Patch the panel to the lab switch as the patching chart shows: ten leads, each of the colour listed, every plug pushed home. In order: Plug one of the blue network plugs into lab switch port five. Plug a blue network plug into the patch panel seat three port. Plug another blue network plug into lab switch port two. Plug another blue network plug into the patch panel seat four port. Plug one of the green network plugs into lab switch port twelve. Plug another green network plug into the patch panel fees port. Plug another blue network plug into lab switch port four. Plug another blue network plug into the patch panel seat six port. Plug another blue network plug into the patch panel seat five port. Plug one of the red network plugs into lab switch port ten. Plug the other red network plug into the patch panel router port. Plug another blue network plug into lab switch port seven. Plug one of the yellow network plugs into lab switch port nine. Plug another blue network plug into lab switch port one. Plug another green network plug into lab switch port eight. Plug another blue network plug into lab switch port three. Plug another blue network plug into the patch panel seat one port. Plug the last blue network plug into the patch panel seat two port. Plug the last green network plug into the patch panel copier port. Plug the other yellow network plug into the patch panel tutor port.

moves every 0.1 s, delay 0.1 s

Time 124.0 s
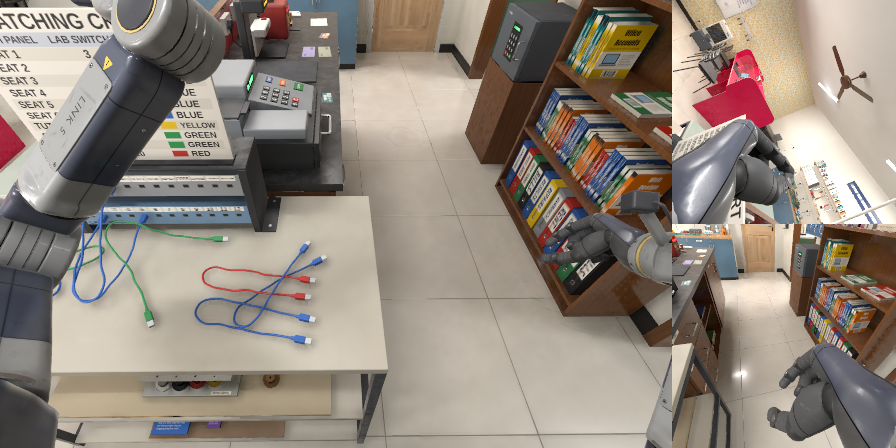C546 R595608338455585528553500585015t515525624i515568625m506543574r490540566l478539559e594622250 L434503375486469594599495514000t513459623i518452625m507455563r490457556l478458551e413569307 E500547

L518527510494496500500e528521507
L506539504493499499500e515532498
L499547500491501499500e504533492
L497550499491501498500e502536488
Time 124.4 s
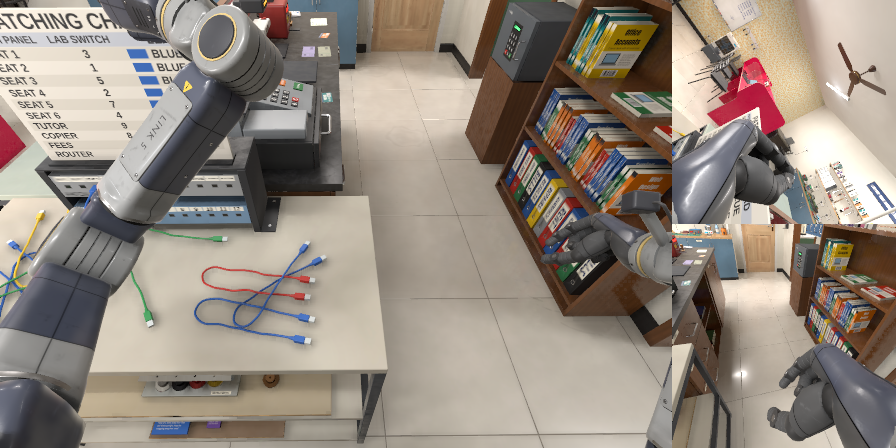C546 R595608338454585528552500585015t515525624i515568625m506543574r490540566l478539559e594622250 L441517379481479596598497518000t513459623i518452625m507455563r490457556l478458551e426578311 E500547

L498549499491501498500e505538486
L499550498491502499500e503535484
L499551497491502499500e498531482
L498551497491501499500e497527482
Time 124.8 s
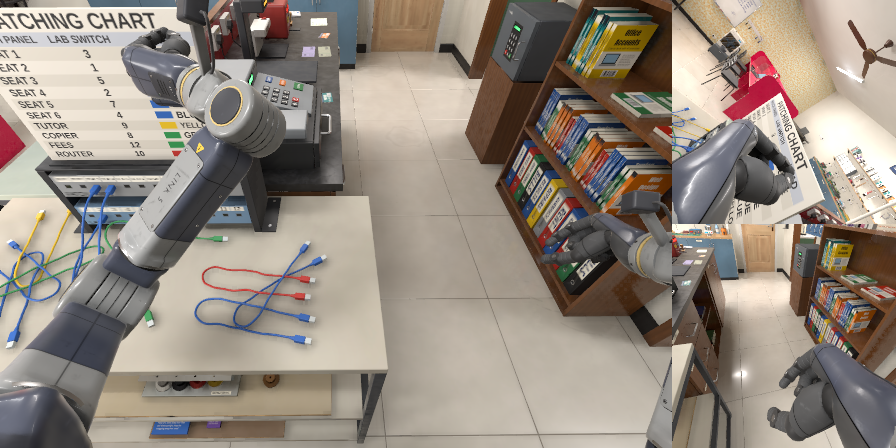C546 R595608338455585528552500585015t515525624i515568625m506543574r490540566l478539559e594623250 L440540379483493598599497516000t513459623i518452625m507455563r490457556l478458551e427593305 E500547

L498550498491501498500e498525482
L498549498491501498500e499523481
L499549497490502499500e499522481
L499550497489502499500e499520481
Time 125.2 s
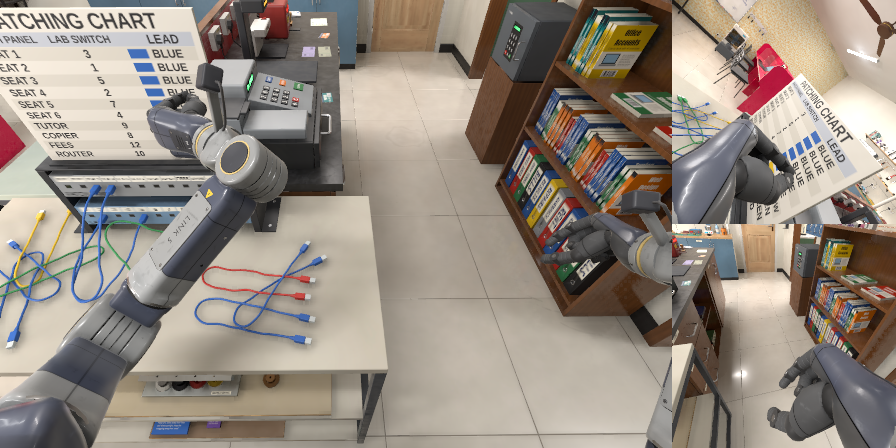C546 R595608338455585528552500585015t515525624i515568625m506543574r490540566l478539559e594623250 L440563379485507599599497515000t513459623i518452625m507455563r490457556l478458551e426605297 E500547

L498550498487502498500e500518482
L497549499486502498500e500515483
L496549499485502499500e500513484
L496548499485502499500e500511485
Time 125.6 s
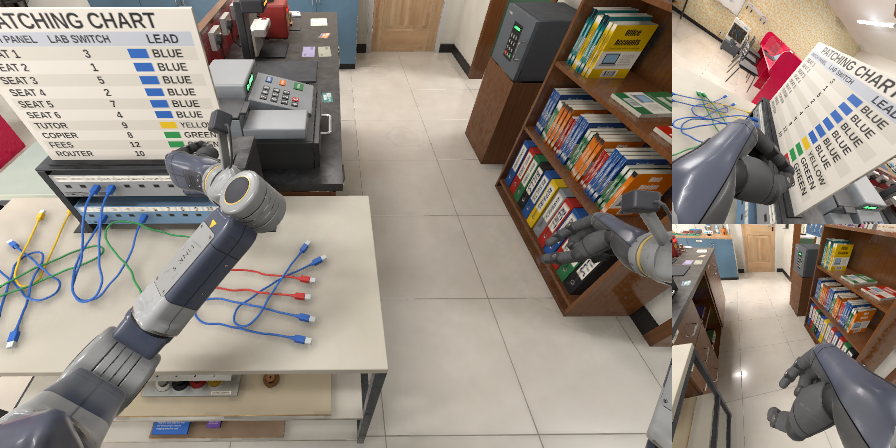C546 R595607338455585528552500585015t515525624i515568625m506543574r490540566l478539559e594622250 L440586378489526596599498512000t513459623i518452625m507455563r490457556l478458551e426613289 E500547

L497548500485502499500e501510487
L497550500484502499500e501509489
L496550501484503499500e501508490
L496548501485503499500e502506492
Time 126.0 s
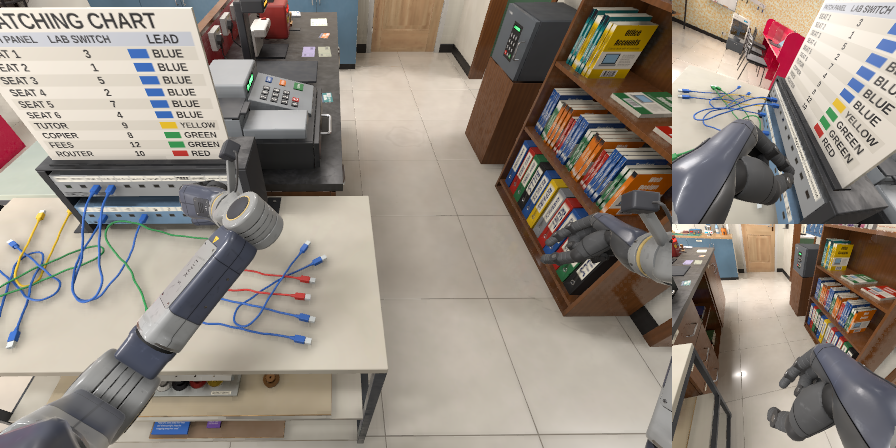C546 R595608338455585528553500585015t515525624i515568625m506543574r490540566l478539559e594622250 L439609379492548587600499509000t513459623i518452625m507455563r490457556l478458551e426618283 E500547

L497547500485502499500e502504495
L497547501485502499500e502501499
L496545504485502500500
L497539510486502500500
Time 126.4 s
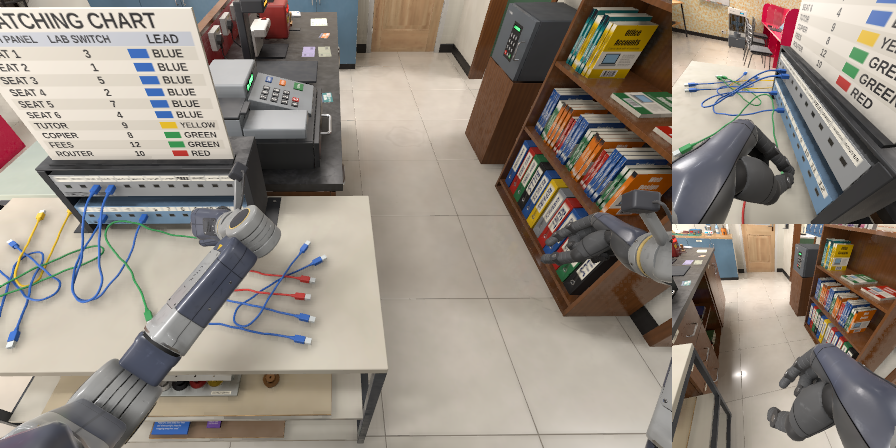C546 R595608338455585528552500585015t515525624i515568625m506543574r490540566l478539559e594623250 L437631379496567574600500506000t513459623i518452625m507455563r490457556l478458551e427620280 E500547

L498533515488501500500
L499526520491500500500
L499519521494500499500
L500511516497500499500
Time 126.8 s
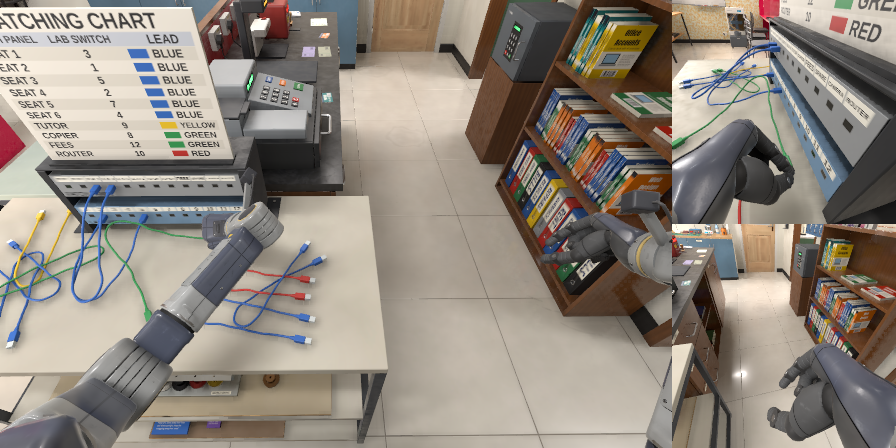C546 R595608338455585528553500585015t515525624i515568625m506543574r490540566l478539559e594623250 L437645387496578562600501505000t513459623i518452625m507455563r490457556l478458551e430617286 E500547

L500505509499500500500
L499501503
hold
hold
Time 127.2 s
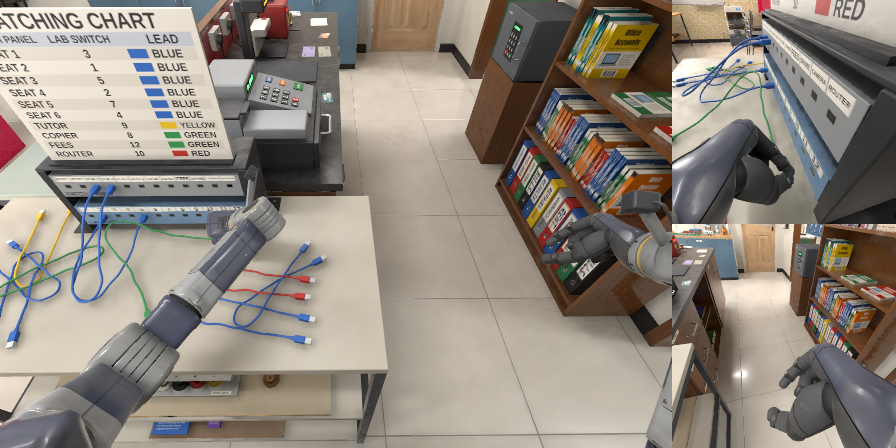C546 R595608338455585528552500585015t515525624i515568625m506543574r490540566l478539559e594623250 L437648390497579561600500505000t513459623i518452625m507455563r490457556l478458551e432614290 E500547

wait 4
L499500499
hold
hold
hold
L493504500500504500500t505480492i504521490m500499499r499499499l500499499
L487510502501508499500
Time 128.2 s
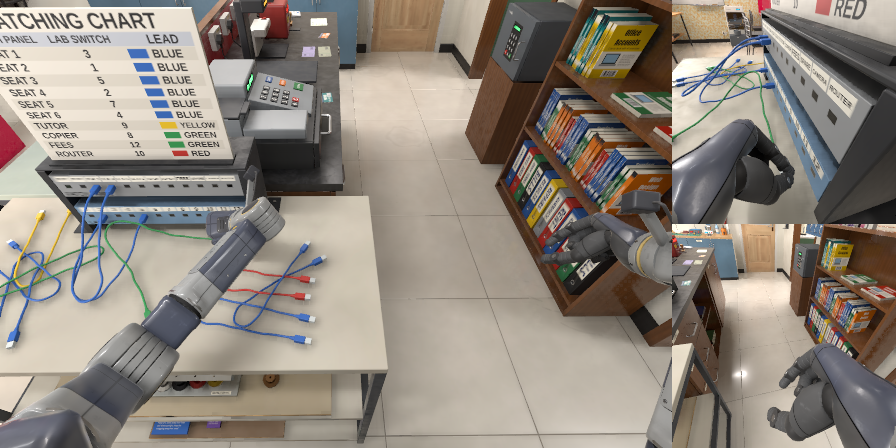C546 R595608338455585528552500585015t515525624i515568625m506543574r490540566l478539559e594623250 L437648390497579561600501505000t513459623i518452625m507455563r490457556l478458551e432614290 E500547

L482514503502511499500t505477490i504524488r500500499e483506484
L479516503503513499500t504480493i503518492m500500501r500501500l501501500
L480516504503511499500t504484495i503513495m500501502r500501502l501501502
L485516505502507500500m500501503r500501503
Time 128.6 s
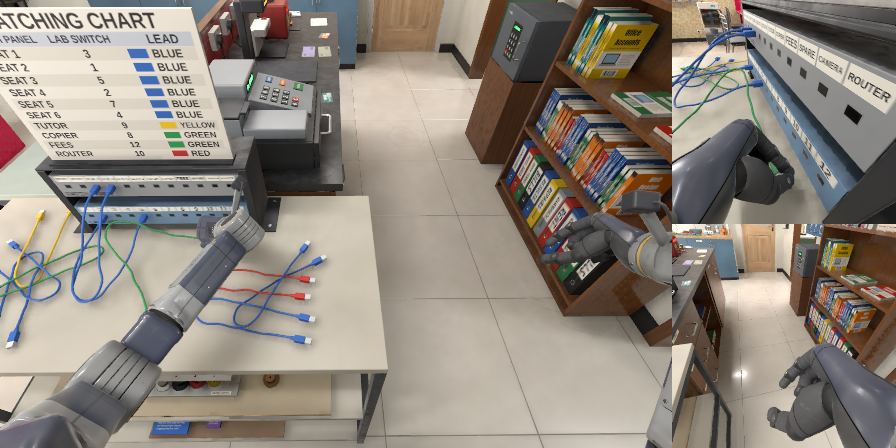C546 R595608338454585528552500585015t515525624i515568625m506543574r490540566l478539559e594623250 L430654392507578562599500489000t513460624i518452625m507454562r490457555l478458550e426617284 E500547

L489515505t503491498i501506498m500501504r500501503l501501503
L491514505t503493498i501503499m500501504r500501504l501501503
L494512504t502495499i500501500m500501505r500501504l501501504
L497510500t502496499i500501500m500500505r500501504l500501504
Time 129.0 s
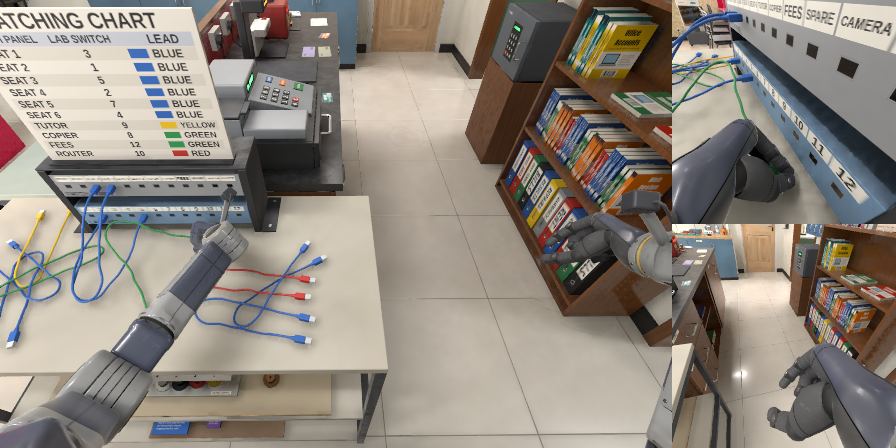C546 R595608338455585528552500585015t515525624i515568625m506543574r490540566l478539559e594623250 L425661395511577563599500483000t513461625i517451625m507456567r490458559l479459553e424617282 E500547

L501506493500502500500t502493498i500503499m500500504r500501504l500501503
L503504485500504499500t503475489i504522489m500500501r500500501l500500501
L504503479500506500500t503470485i506530484m500500497r500500497l501499498
L504503474499507500500t503471486r500500497e494512472
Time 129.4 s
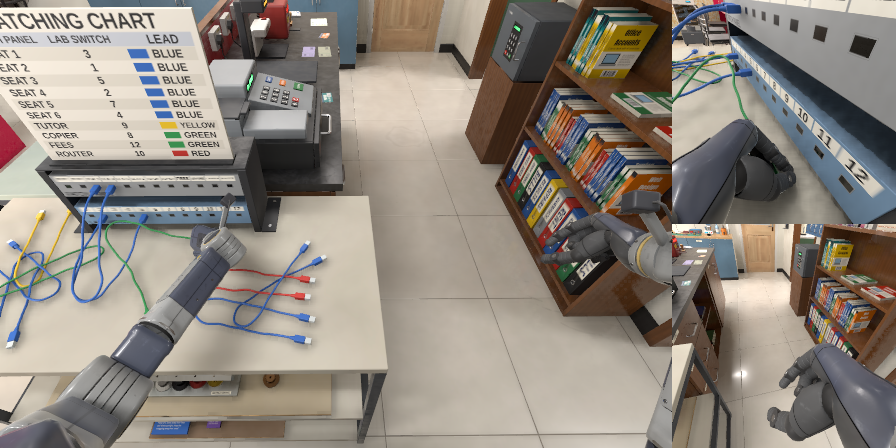C546 R595608338455585528552500585015t515525624i515568625m506543574r490540566l478539559e594623250 L425663393513576563598500480000t516458624i517449625m507456571r490459564l478461557e424619279 E500547

L504503472499507500500m500500497r500500497l501499498
L504503473499507500500m500500497r500499497l500500498
L503502479499506500500m500500497l500500498
L502501486500504500500i505529485
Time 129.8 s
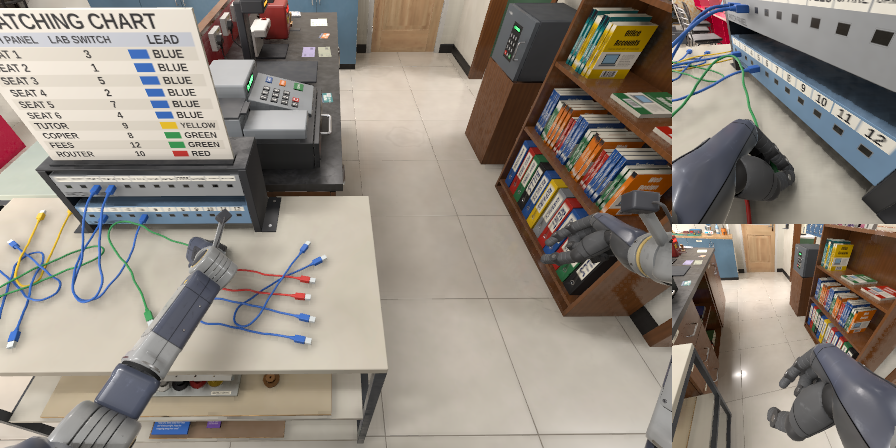C546 R595608338455585528552500585015t515525624i515568625m506543574r490540566l478539559e594623250 L427663382519577561595500470000t515457624i517449626m507456567r490459560l479459555e423625267 E500547

L501496495501505499500t503481491i504521490m500500501r500501501l500500501
L499490500501507499500t501494498i501507497m500500506r500502503
L495484499503511498500t502512501i498487501m500501507r500501507l500501506
L493481495504515497500t501505501i499495500m500500506e486498484
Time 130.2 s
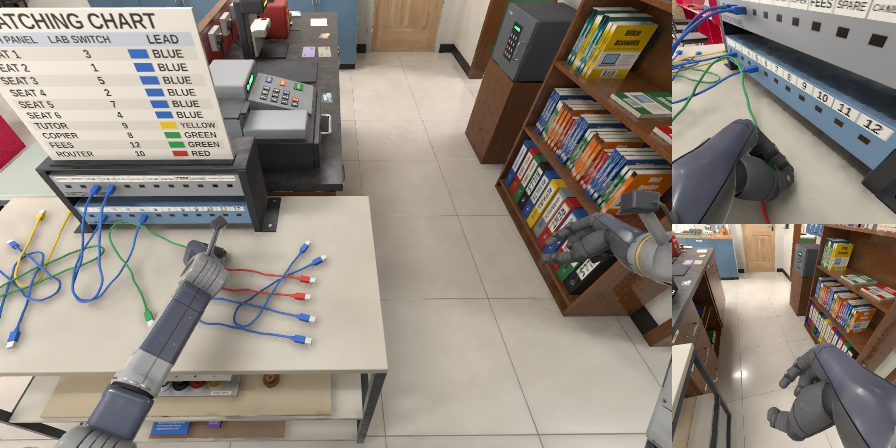C546 R595608338454585528552500585015t515525624i515568625m506543574r490540566l478539559e594623250 L428662380525576560593500462000t514458624i517449625m507456568r490460560l478459554e423626261 E500547

L493481494505514498500t501512501i499489500m500500504e484496485
L494484495504511499500t500512500i499490499e486495490
L497492497502506499500t500510500i499490500
L499497499
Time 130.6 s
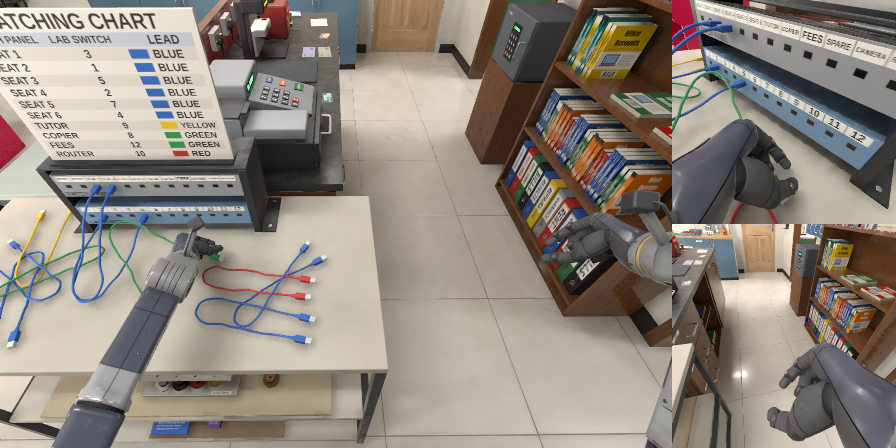C546 R595608338455585528552500585015t515525624i515568625m506543574r490540566l478539559e594623250 L426654378539571558583500445007t515469625i516438625m507457574r490460566l478460559e417625255 E500547

hold
hold
L501499498500503500500
L503497496500506500500
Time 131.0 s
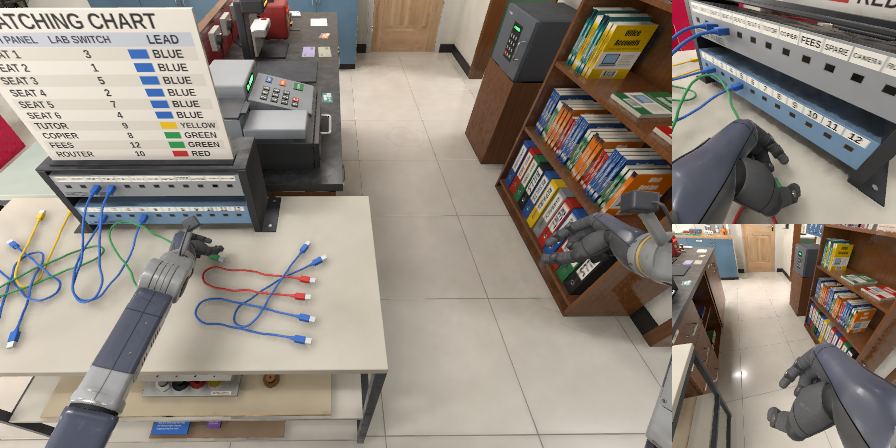C546 R595608338455585528552500585015t515525624i515568625m506543574r490540566l478539559e594623250 L426653378540571558582500443015t515475625i515432626m507457575r490460566l478460559e417625255 E500547

L505494495500510500500
L508492493500514500500
L509491491500516499500
L510492490500517499500
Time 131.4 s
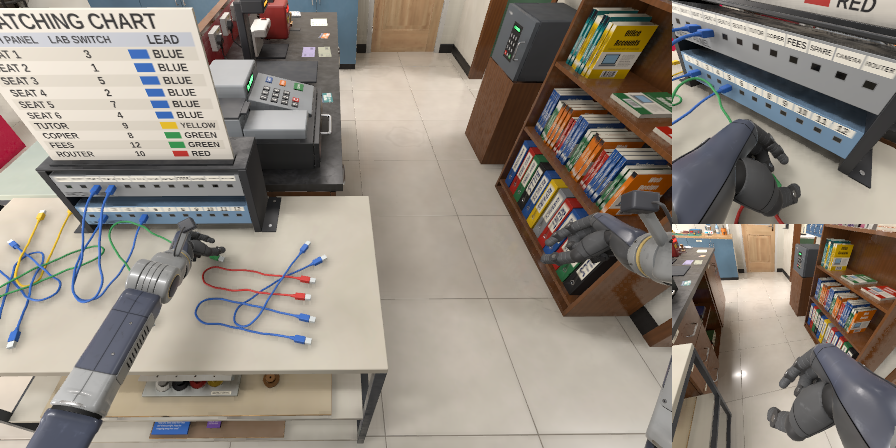C546 R595608338455585528552500585015t515525624i515568625m506543574r490540566l478539559e594623250 L428651376548571551573500432016t515475625i515432626m507457575r490460566l478460559e411622253 E500547

L511495490500518500500e464472502
L511497490500519500500
L511498490500518500500
L511498491500518500500
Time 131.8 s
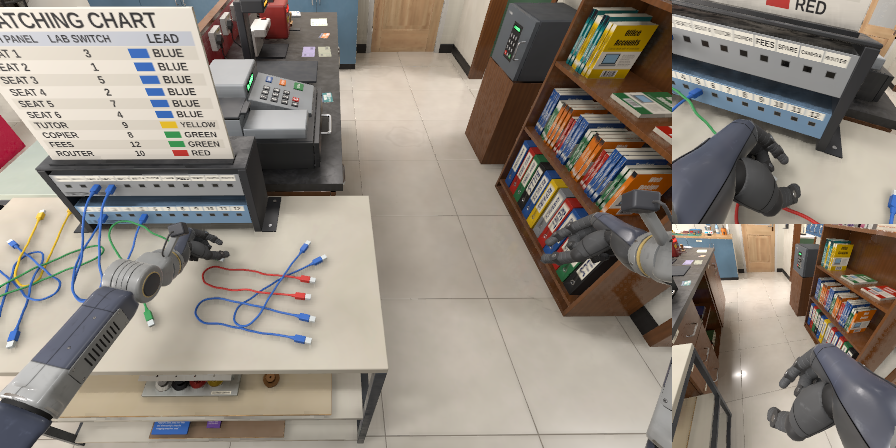C546 R595607338454585528553500585015t515525624i515568625m506543574r490540566l478539559e595622250 L434649371560571537552500415016t515475625i515432626m507457575r490460566l478460559e397610254 E500547

L512498490500518499500
L512497490500517499500
L513496490500518500500
L514494490500518500500
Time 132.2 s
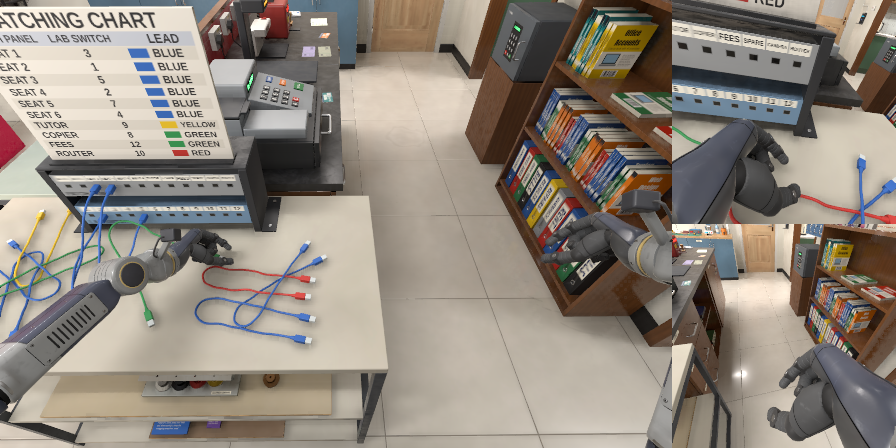C546 R595607338455585528552500585015t515525624i515568625m506543574r490540566l478539559e595622250 L439648367568571520529499404016t515475625i515432626m507457575r490460566l478460559e389599257 E500547

L514494490500518500500e505504508
L513495491500518500500e505502511
L513495491500518499500e505502512
L514496490500518499500e505501513
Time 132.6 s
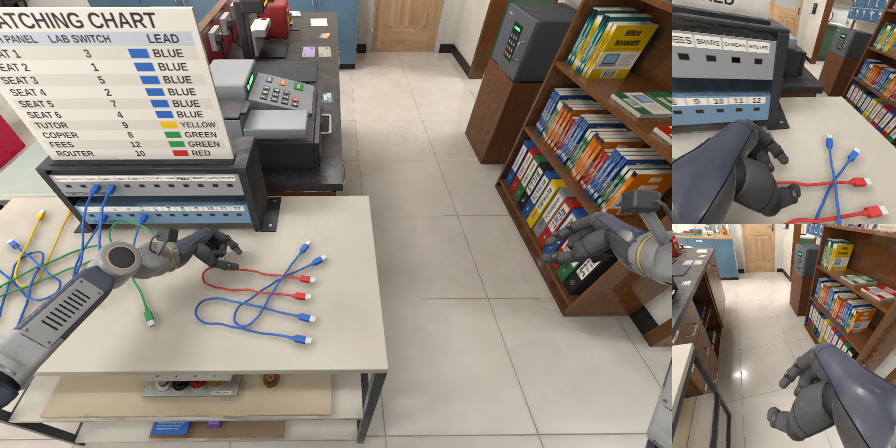C546 R595607338455585528552500585015t515525624i515568625m506543574r490540566l478539559e595622250 L445646362570571501502499400016t515475625i515432626m507457575r490460566l478460559e391601260 E500547

L513496491501517500500e504499515
L511495492501515500500
L508496494500511500500
L505498496500508500500
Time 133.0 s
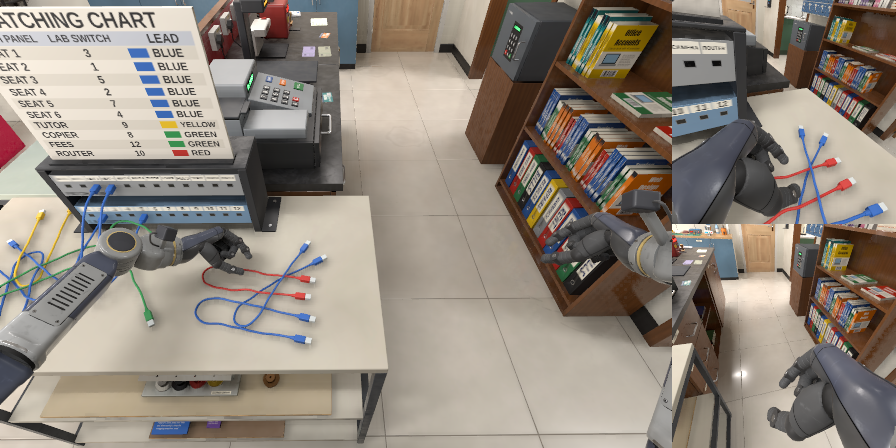C546 R595607338455585528553500585015t515525624i515568625m506543574r490540566l478539559e595622250 L451645358569571483476500403016t515475625i515432626m507457575r490460566l478460559e392600266 E500547

L503499498
hold
hold
hold
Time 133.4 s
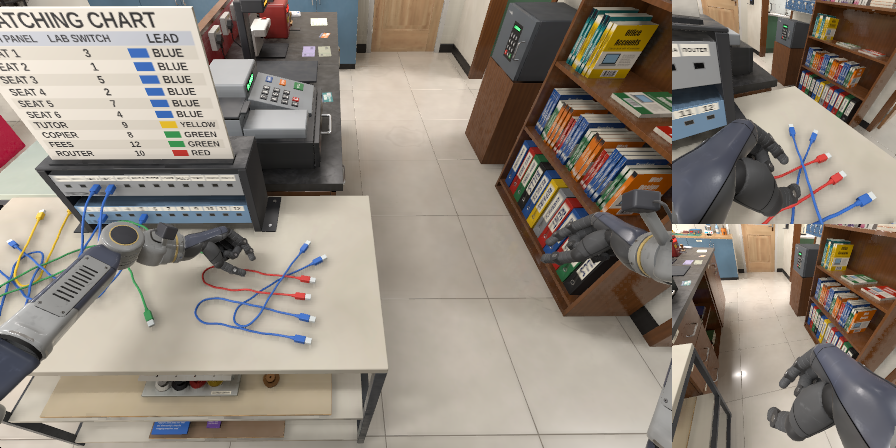C546 R595607338455585528552500585015t515525624i515568625m506543574r490540566l478539559e595622250 L452644357568571479470500405016t515475625i515432626m507457575r490460566l478460559e393600268 E500547

B501504500
B504515500
B509529500
L495501500 B513542500
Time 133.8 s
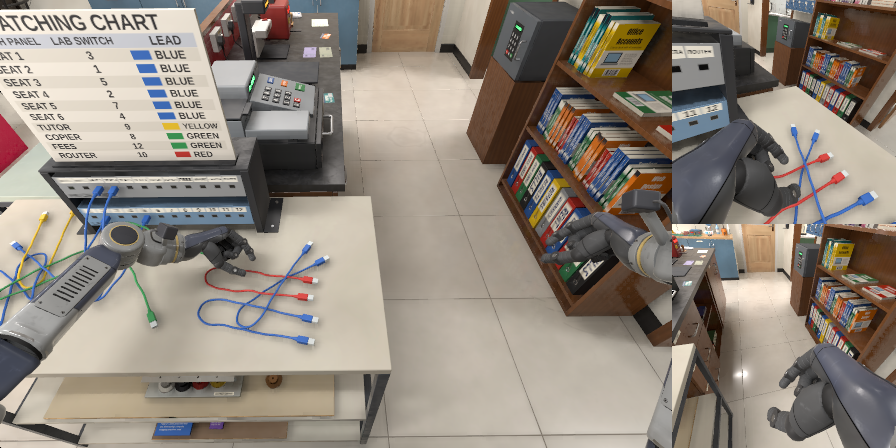C546 R595608339454584528552500585015t515525624i515568625m506543574r490540566l478539559e593622251 L451644357567571479470500405016t515475625i515432626m507457575r490460566l478460559e391600268 E500547

B516550500
B516552500
B515549500
B512541500
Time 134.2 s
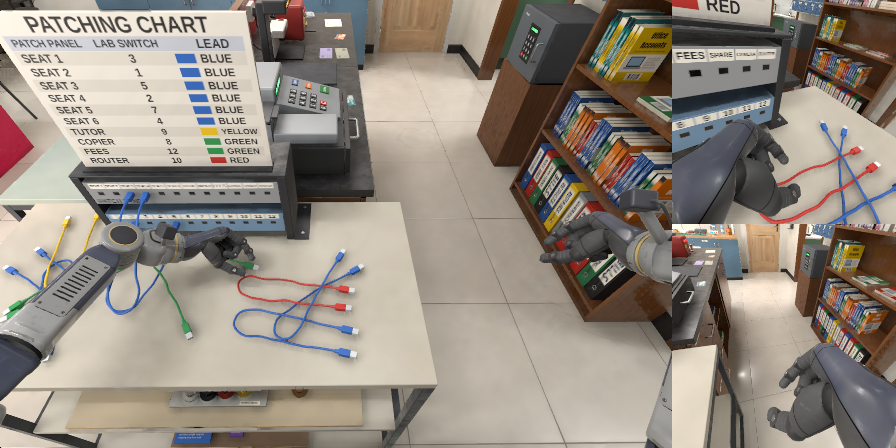C546 R595607338455585528552500585015t515525624i515568625m506543574r490540566l478539559e599622249 L452645357568570479470500405016t515475625i515432626m507457575r490460566l478460559e397600267 E500547

B509528500
B504513500
hold
L504498498
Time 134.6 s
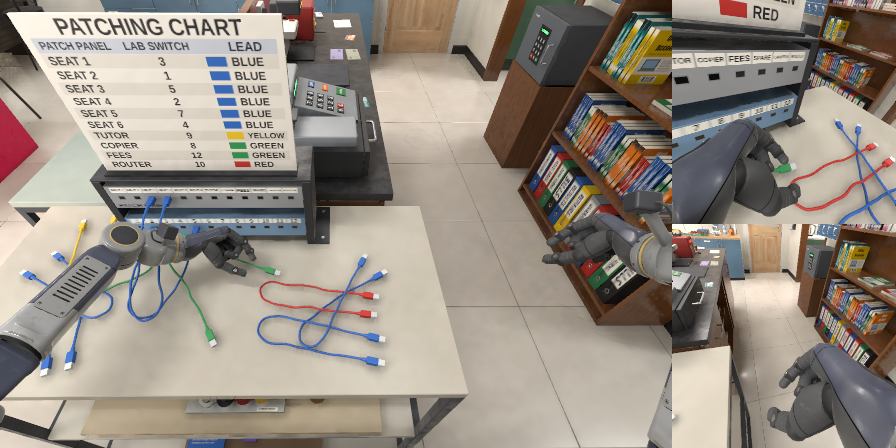C546 R596607338455585528552500585015t515525624i515568625m506543574r490540566l478539559e597622249 L453644356568570479470500405016t515475625i515432626m507457575r490460566l478460559e395600267 E500547

hold
hold
hold
hold
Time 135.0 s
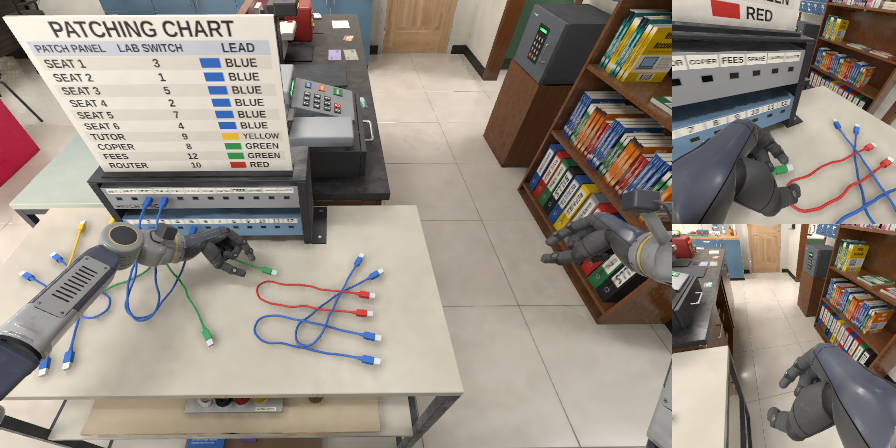C546 R595607338454584528553500585015t515525624i515568625m506543574r490540566l478539559e594622250 L452644357567571479470500405016t515475625i515432626m507457575r490460566l478460559e392600268 E500547

hold
hold
hold
L500506504
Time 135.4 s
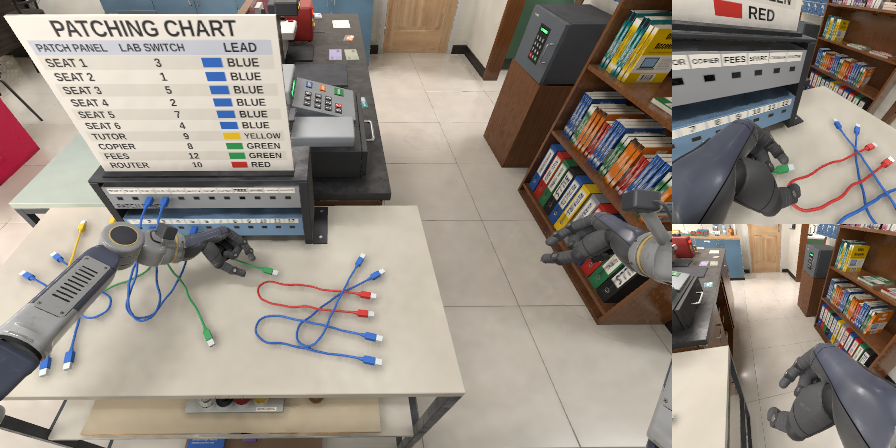C546 R595607338455585528552500585015t515525624i515568625m506543574r490540566l478539559e595622250 L452644357568571479470500405016t515475625i515432626m507457575r490460566l478460559e393600268 E500547

L500513510
L501519516
L501523520
L501521518
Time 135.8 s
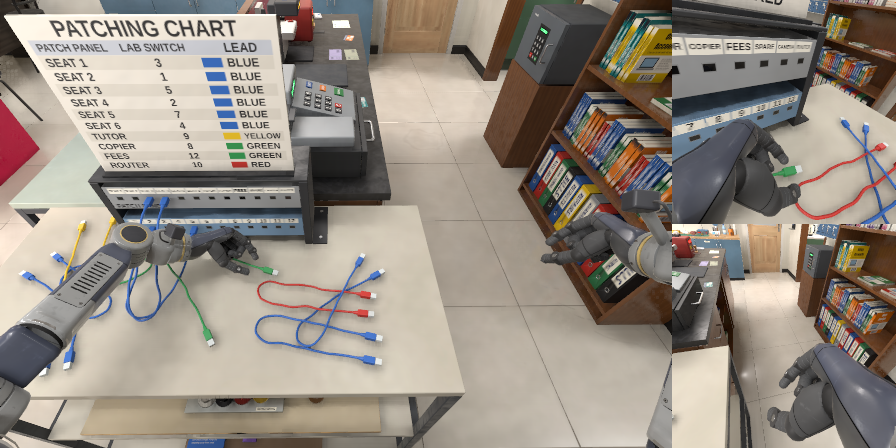C546 R595607338455585528553500585015t515525624i515568625m506543574r490540566l478539559e595622250 L452649361568570478470500405016t515475625i515432626m507457575r490460566l478460559e396602272 E500547

L500515513500499501500
L500507506
hold
hold
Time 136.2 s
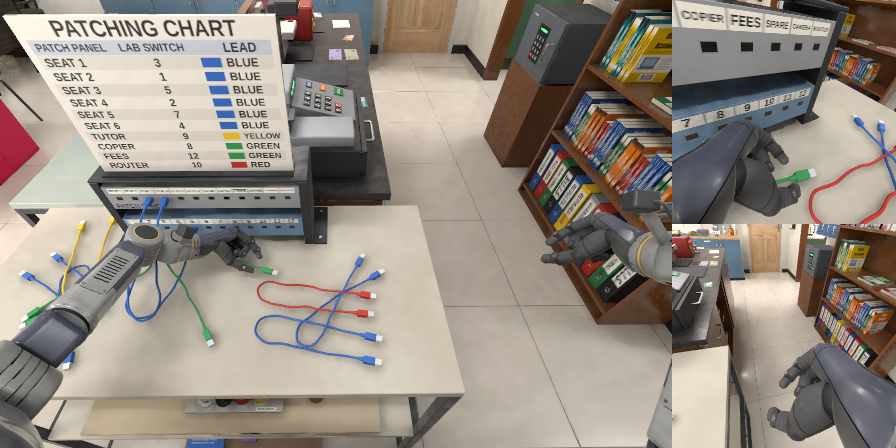C546 R595607338455585528552500585015t515525624i515568625m506543574r490540566l478539559e595622250 L452656367567571478470499405016t515475625i515432626m507457575r490460566l478460559e402603279 E500547

hold
L497499499500498500500
L494498500500497500500
L493497501501496500500
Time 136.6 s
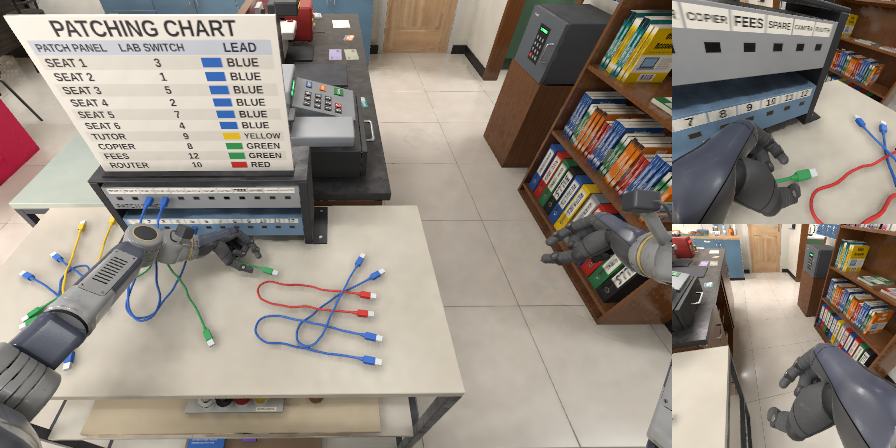C546 R595607338455585528552500585015t515525624i515568625m506543574r490540566l478539559e595622250 L451656367568571480472499404016t515475625i515432626m507457575r490460566l478460559e401603278 E500547

L494497502501496500500
L496498500
L499499499500499500500
L500499499
